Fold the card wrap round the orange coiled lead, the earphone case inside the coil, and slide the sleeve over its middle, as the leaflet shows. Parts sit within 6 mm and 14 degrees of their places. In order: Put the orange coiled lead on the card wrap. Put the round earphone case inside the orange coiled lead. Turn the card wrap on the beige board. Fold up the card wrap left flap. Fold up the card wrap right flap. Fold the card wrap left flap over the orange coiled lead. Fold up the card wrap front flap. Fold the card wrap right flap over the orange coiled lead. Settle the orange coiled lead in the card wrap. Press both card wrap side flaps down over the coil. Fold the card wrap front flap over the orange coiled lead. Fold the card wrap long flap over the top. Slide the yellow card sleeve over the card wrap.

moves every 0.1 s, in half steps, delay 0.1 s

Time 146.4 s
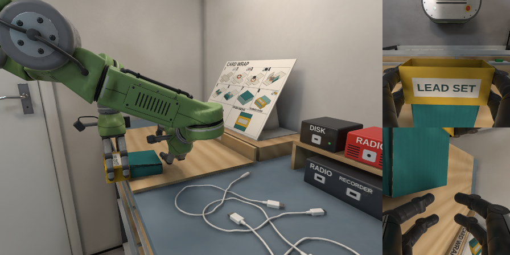C514 R481557416459545579482411541028t518476645i518520644m482520644r482480644e441487349 L445565400497600498464501593117t519568647i518434647m482434647r482567647e371486418

R478512492 L524500512498500502500
R488504496t500497501 L524500512
Rt500497500 L526498512
L526500512500500502500
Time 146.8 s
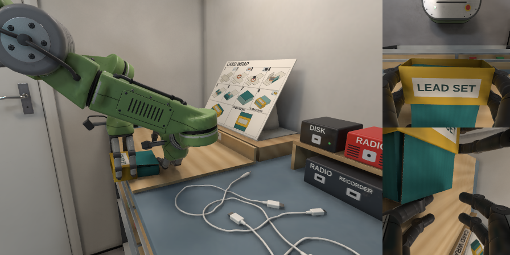C514 R478559415460546579481411542038t518473647i518527647m482527646r482473646e440489349 L449565402495600497464501593117t519568647i518434647m482434647r482567647e377485418

L526500512
L526498512
L522498510
L520498510500500500500
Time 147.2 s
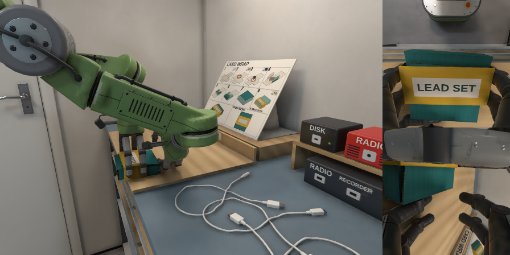C514 R478559415459546579481411542040t518471646i518527647m482528646r482472646e440489349 L455565404494600497464501593117t519568647i518434647m482434647r482567647e383484418

L516498510
L514498508
Rt501500500
hold
